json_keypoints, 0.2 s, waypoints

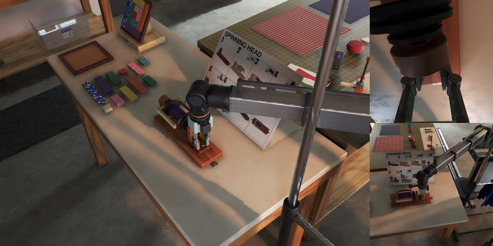R 734 520 55, 0 0 -100, -14 -99 0, 25. Camera 9 1016 1011, 62 -37 -70, -57 -82 -7
{"arm": {"points": [734.0, 519.8, 174.6, 737.4, 541.8, 54.5, 731.1, 497.3, 54.6]}}

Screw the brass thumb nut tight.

{"arm": {"points": [734.9, 519.1, 174.6, 747.1, 530.8, 54.6, 722.9, 506.7, 54.7]}}
